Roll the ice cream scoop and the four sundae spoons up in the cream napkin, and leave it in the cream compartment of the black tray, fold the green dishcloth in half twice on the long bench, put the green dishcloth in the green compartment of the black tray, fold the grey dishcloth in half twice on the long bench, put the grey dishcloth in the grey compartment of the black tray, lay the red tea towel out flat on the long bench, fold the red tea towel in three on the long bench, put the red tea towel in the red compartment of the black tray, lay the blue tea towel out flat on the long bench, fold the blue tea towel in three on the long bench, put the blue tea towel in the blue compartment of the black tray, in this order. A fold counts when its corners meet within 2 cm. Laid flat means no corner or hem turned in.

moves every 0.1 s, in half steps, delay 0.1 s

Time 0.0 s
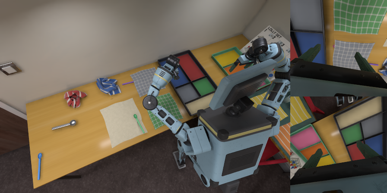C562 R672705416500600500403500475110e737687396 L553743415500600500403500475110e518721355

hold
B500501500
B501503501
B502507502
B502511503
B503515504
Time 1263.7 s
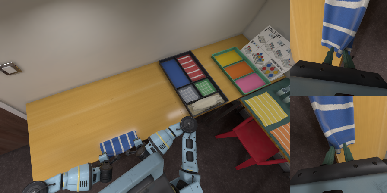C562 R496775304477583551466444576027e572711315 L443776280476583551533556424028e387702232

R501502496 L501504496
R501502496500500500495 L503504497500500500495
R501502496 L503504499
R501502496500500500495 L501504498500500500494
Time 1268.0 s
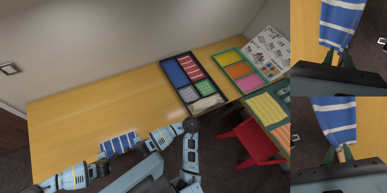C562 R496773302484592535463462584032e574709314 L444773278484592535537538415032e385700229

R498504499479500492500 L500506500480500490500
R498504499478500491500 L500504500479500492500
R498504499478500489500 L500506500478500491500
R498506499480500490500 L500506500480500490500
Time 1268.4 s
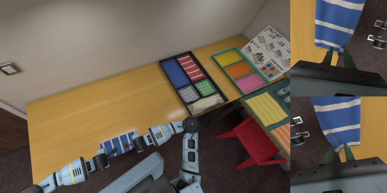C562 R496774302491598520460478589032e574710315 L444774279491598520539522411032e385701229

R500506500483500493500 L500504500484500492500
R500504500489500496500 L499502502489500496500
R502502501494500498500 L500502500494500498500
L500500500
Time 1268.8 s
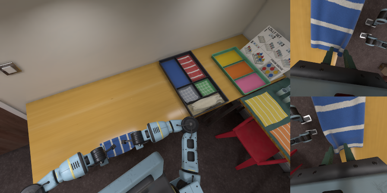C562 R496775302496600507460492591032e573712315 L444775279497600508540508409032e385703230

R500500500
hold
R500500500500500500495 L500500500500500500494
L500502500
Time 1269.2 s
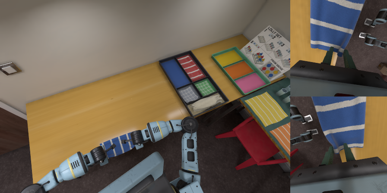C562 R496775302496600507459493591032e573712315 L444775279497600507540507409032e385704230

R500500500501500498492 L500502500499500502495
R502502501501500498494 L500502500
R503502499
Re501494498
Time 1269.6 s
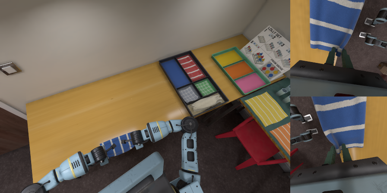C562 R496775303497600507459493591021e572712315 L444775279496600506540507409021e385704230

Le501494498
hold
R500498500500500500495 L500500500500498500495
hold
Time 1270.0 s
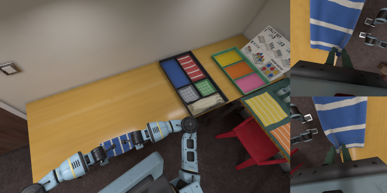C562 R496775302497600507459493591016e572711315 L444775279497600507540507409019e385703230

R498500499
R498500499500500500495 L500500500498500499495
L501500498
L501500498500500500497
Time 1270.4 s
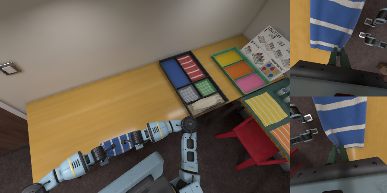C562 R496775302497600507459493591011e572711315 L444775279497600506541507409012e385703230

hold
hold
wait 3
L500500500500500500503
hold
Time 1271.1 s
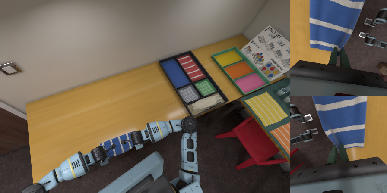C562 R496775302497600507459493591011e572711315 L444775278497600506541507409011e385703230

L500500500500500500497
hold
hold
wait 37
R501502498500500500497 L500500500500500500496
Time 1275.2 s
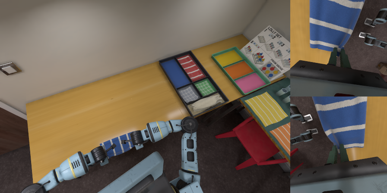C562 R496775302497600507459493591011e572711315 L444775278497600506541507409012e385703230

R501502498500500500497
R501500498500500500497 L500502500
hold
R500500500500500500504
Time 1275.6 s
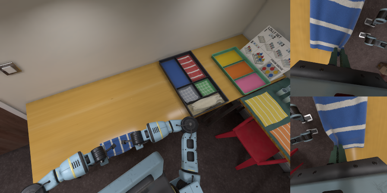C562 R496776302497600507459493591003e572711315 L444775278497600506541507409010e385703230

R500500500500500500497 L500500500500500500496
R502500501500500500497
L503500499500500500497
hold
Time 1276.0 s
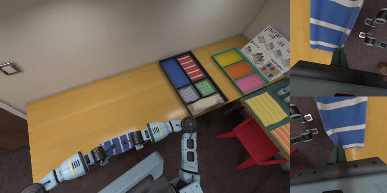C562 R496775302497600507459493591003e572711315 L444775278497600506541507409002e385703230

L500498500
hold
hold
hold
R499492504 L499494502
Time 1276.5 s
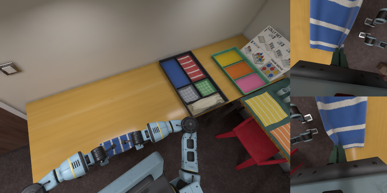C562 R496775302497600507459493591003e573711315 L444775278497600506541507409002e385703230

R497484507497500501500 L497486503
R496474509 L496474505498500499500
R496470511498500499500 L495468509
R492466514 L494466510498502499500
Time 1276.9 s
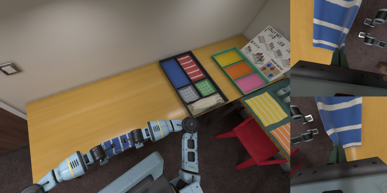C562 R496771303497600506459493591003e573710315 L444771279497600505541506409002e385702230

R492466516496500499500 L494468510
R493468519 L493468517497500497500
R490472520496500499500e493482497 L492470521
R489472522496500499500 L489470522496500499500
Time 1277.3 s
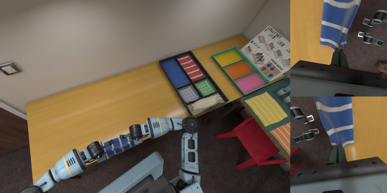C562 R494764307498600504459496591003e572707314 L442764282499600504541504409002e385700229

R489470524496500499500 L487472523e509486505
R491472524496500499500 L488474525496500499500e510486506
R490476526496500499500 L489476528496500499500
R489480528497500497500 L489480528496500499500
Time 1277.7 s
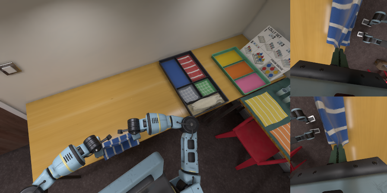C562 R492758312499600500459499591003e570704314 L439758287500600501540501409002e387697230

R487480529497500497500 L486480531496500499500
R487484529496500499500 L484486530496500499500
R485486533496500499500 L486486531496500499500
R485490533496500499500 L488486532496500499500
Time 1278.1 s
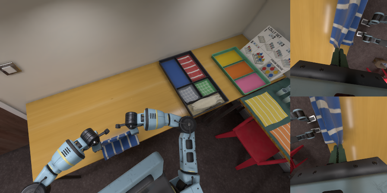C562 R489754319500600498459502591003e566703314 L436754294501600498540498409002e390697233

R486492531496500499500 L488488532496500499500
R488494525 L490492526
R493494519498500499500 L491494518498500499500
L495498509
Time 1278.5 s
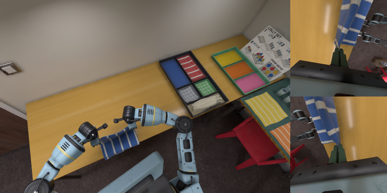C562 R486752325502600495459505591003e561704314 L434752300502600496540495409002e393698236

R499498502
L500500500
hold
hold
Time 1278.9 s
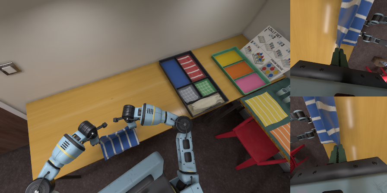C562 R486752326502600495459505591003e560704314 L434752301502600495540495409002e393698237

hold
hold
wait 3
R501504498502500501500 L503504499502500501500
R505508493504500501500 L505510498504500501500
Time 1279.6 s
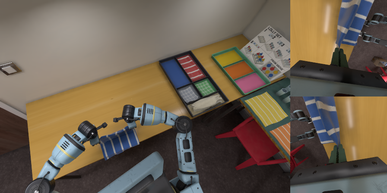C562 R486752326501600495459505591003e560704314 L434752301502600496540495409002e393698237

R508508486506500502500 L508510490506500502500
R510508480507500503500 L509508482507498503500
R511506478509500504500 L511506478507500503500
R511506478507500503500 L509506478507500503500
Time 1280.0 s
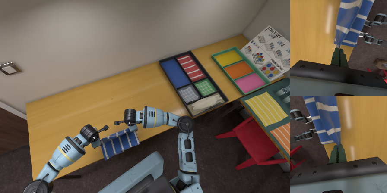C562 R488754322500600500459499591003e564704314 L435754298500600501541501409002e391698235

R511506478507500503500 L511508478509500505500e489488483
R511506476509500504500 L509508478510500506500e491486484
R511506478510500506500 L511508478511500504500
R511508478511500504500 L511510478511500504500
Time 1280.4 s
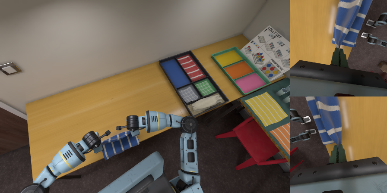C562 R490755317497600507459492591003e568703314 L437755293496600508540509409002e389696232

R508510479511500504500 L510510480511500504500
R508512479511500504500 L510510480511500504500
R510514480511500504500 L508512479511500504500
R510514480513500505500e514494497 L508514479511500504500
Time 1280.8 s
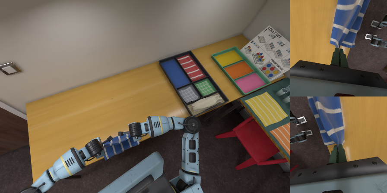C562 R492758313493598516460483590003e572703313 L440758289493598516540518410002e387695229

R509516482512500507500 L509516482510500506500
R509516482510498506500 L509516482510500506500
R508516484511500504500 L509516482513500505500
R507516483513500505500 L507518481513500505500e500494496
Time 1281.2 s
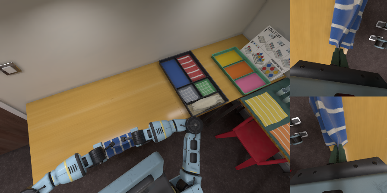C562 R494761309489596525461473588003e575703313 L442761285489596525539527412002e386695227

R504516484513500505500 L507518483513500505500
R505518487511500504500 L506520485513500505500
R505522487511500504500 L505522487510500506500
R505522487512500507500 L505522487510500506500
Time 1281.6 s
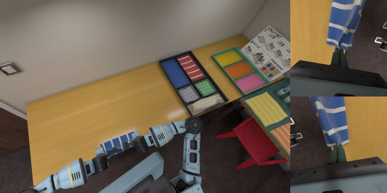C562 R495765306485593533462464585003e575704313 L443765281485593534538537415002e386695227

R505522487512500507500 L505522487513500505500
R505522487513500505500 L504522489513500505500
R504522489513500505500 L502524488511500504500
R504524491511500504500e489508502 L504524491511500504500e508506512
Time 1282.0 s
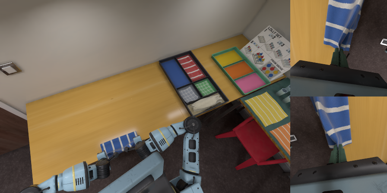C562 R496770303481589542464454581003e574706314 L444770279481589542536546419002e386697228

R504526491509500504500e488508504 L504524491510500506500
R504524491509500504500 L502522490509500505500
R503520493507500503500 L503520493507500503500
R504516495506500502500 L502516494506500502500
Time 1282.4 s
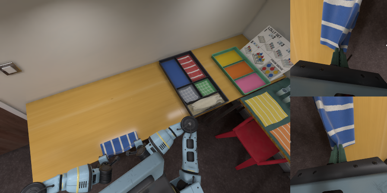C562 R497775301479585548465447578003e572708314 L445775277478585548534553422002e388698231

L501506498
L500502500
hold
hold
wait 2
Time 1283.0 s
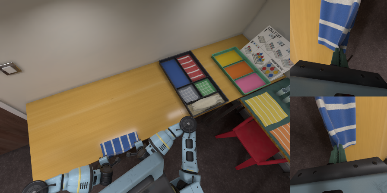C562 R497776301478584550466446577003e571710315 L445777276478584550534555423002e388700233

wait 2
R499500502500500500515 L499500502500500500515
R499500502500500500509 L501498503500500500509
R499498502 L500496504
R497496501500500500506 L500496504
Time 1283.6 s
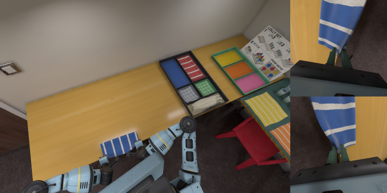C562 R497776301478584550466446577012e571710315 L445777277478584550534555423012e388700233

L500498504500500500506
R497498501500500500514 L502498505500500500516
R501496498 L502496501
R503494493500500500517 L502494494500500500516
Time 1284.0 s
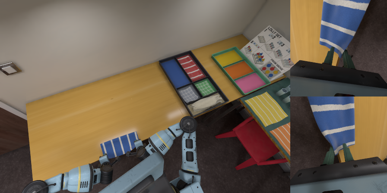C562 R497775301478584550466446577027e571710315 L445776278478584550534555423027e388699233

R507492488 L504494491498500499500
R508490484496500499513 L504492491496500499513
R508488486491500496500 L504488491493500497500
R504486489487500495504 L505484491487500495503
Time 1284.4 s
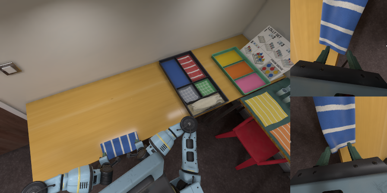C562 R498774298479585548465448578054e571709315 L446774276478585548534553422054e388698232

R500484494485500494500 L503484497484498492500
R501484498483500493500 L500482500482500491500
R499486502485500494500 L497484501486500492500
R501490503490500494500 L500488500490500494500
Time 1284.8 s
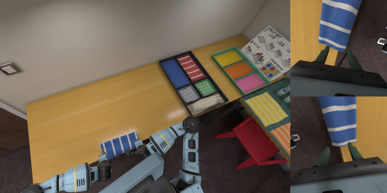C562 R499770297482591538463458583058e574706314 L446770275483591538537541417057e387696229

L500494500494500498500
R500498500498500499505 L500498500498500499505
hold
R500500500500500500497
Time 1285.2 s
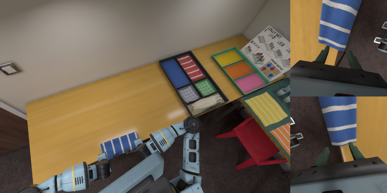C562 R499769297484593534463462585063e575705314 L446769275485593534538537415062e386695228

hold
L500502500500500500497
hold
hold
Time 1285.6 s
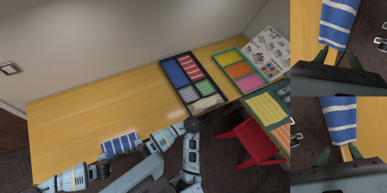C562 R499769297484593535463462585060e575705314 L446769275485593534538537415059e386695228

hold
hold
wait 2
R496502505494500498496 L497500507496502500496
R493504512489502496492 L494500515488502498492e502496501
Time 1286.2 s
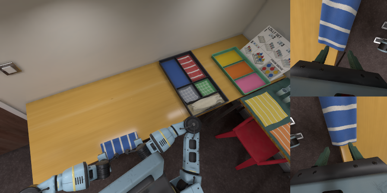C562 R499769297484593535463462585060e575705314 L446769275485593534538537415059e386696228

R489504522483504493492 L491502522483504493492e498502499
R485504527478504491492 L488504530479506492492e497510501
R485504528476506491492e493504502 L488504532476506491492e501512509
R487506529476506491492e490504503 L490502532476506491492
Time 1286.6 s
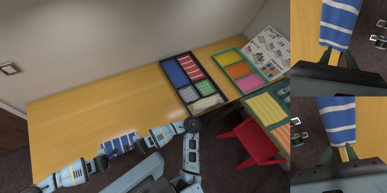C562 R496770301490597523463474589044e574707314 L444770280489597524537526411043e386696229

R490508526478504491494 L490506531478504491494
R492518521479504492495 L490518526479504492495
R492524516485504494500 L493528519485504494500
R492532510489504496500 L494536510491504496500
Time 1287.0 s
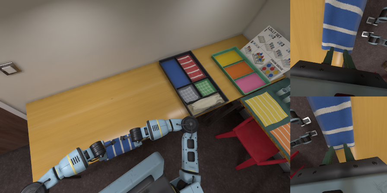C562 R494772307497600507465493593031e571709315 L442772286497600507534507406030e388700232

R496528505493502497500 L498532506493502497500
R497520503496502499500 L500520504
R499510502 L501510503498500499500
R500504500500500500497
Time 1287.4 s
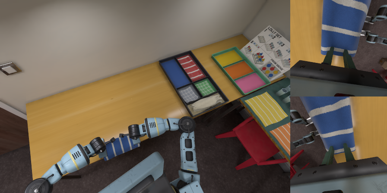C562 R493778309500600500467500594031e569713315 L441778288499600500533501406030e388705235

hold
hold
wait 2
L500502500
R500502500500500500505 L500504500
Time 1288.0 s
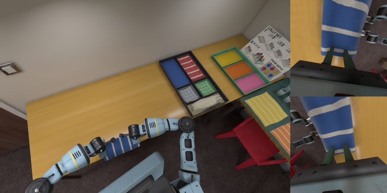C562 R493778309500600500467500594028e569713315 L441778288499600500533501406030e389705235

R500504500 L500504500
R500506500 L500504500500500500497
R500504500500500500497 L500506500500500500509
R500504500 L500506500
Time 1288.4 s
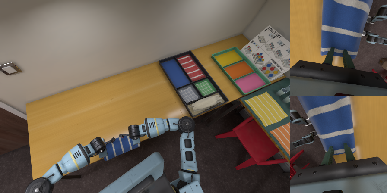C562 R493779309500600500467500594033e569714315 L441779288499600500533501406028e389705235

R499506502 L499506502
R497504507 L496506505
R495504513500498500500 L495504509
R490506520 L492504514500498500500
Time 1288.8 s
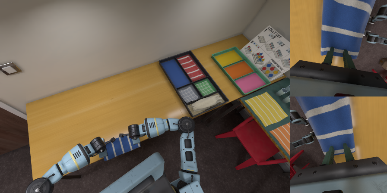C562 R493779309500600500467500594030e569714315 L441779289499600500533501406029e389706236

R489504522500498500500 L491506518
R491504522 L491506518500498500500
R491504524500498500500 L491504518500496500500
R491504524500496500500 L491504518
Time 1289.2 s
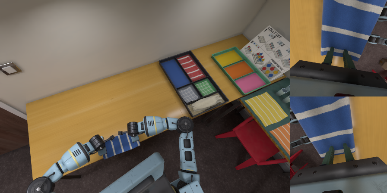C562 R491779313500600500466500594030e567714316 L440779292499600500535501406029e389706236

R489504524 L491506518500498500500
R489504522500498500500 L491504518500498500500
R491506522500498500500 L491504518500498500500
R491504524500498500500 L491506518500498500500
